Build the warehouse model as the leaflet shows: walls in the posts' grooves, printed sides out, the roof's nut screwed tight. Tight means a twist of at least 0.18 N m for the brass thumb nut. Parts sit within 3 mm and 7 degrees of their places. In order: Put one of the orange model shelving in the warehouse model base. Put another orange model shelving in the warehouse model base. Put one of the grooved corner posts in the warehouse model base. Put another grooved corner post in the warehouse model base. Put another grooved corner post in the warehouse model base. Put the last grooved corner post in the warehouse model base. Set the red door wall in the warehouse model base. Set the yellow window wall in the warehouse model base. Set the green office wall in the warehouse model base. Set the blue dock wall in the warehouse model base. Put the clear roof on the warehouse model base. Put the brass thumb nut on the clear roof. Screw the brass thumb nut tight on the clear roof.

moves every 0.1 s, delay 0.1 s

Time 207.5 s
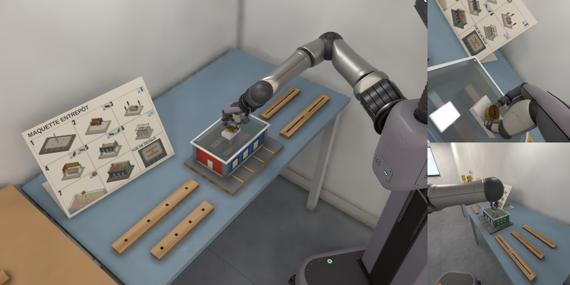C544 R516734516501600498425503566010t513524604i513557605m506537553r492536547e593672546

R500500499502571500500
R500499499501571500500e453489458
R500499498501571500500
R500500498501570500500
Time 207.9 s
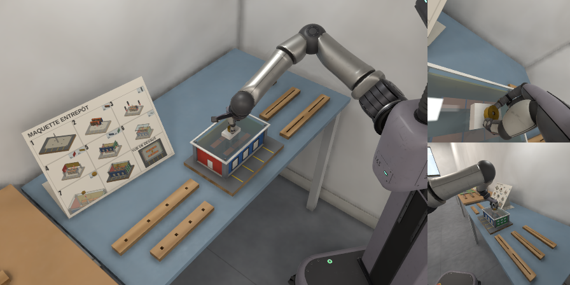C544 R516734516500600499497501600011t514523604i513555605m506537553r492536547e575660531

R500499498501558500500
R500499498500536500500
R500499499500516500500
hold
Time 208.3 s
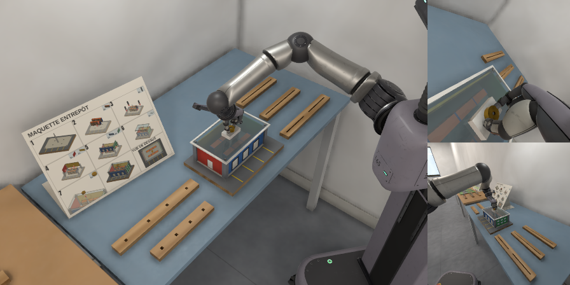C544 R516734516500600500563500578011t513523604i513556605m506537553r492536547e565662522

R501499499500501500500
hold
hold
Rt501509498i501491498
